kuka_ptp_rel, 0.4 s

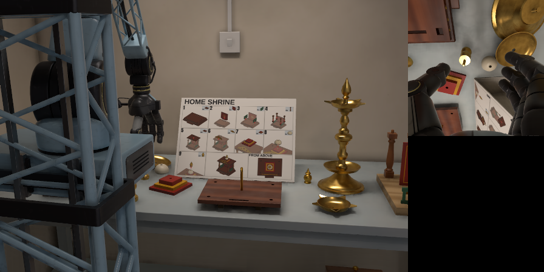R joints -15 36 -4 112 4 30 8, 669 118 128, 4 0 -100, 100 0 4, 98, tips 0 -61 176, 30 60 178, 0 60 178, -30 60 178. Torso joints 555. Camera -702 -481 521, 93 26 -25, 26 -96 -2

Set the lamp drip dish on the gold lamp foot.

PTP_REL {A1 1.29, A2 4.75, A3 0.40, A4 -10.11, A5 0.13, A6 6.64, A7 -0.63}
GRIP(134.3)
SET_thumb({thumb_x 0.0, thumb_y -15.0, thumb_z 0.2})
SET_index({index_x 0.0, index_y 13.8, index_z 0.3})
SET_middle({middle_x 0.0, middle_y 13.8, middle_z 0.3})
SET_ring({ring_x 0.0, ring_y 13.8, ring_z 0.3})
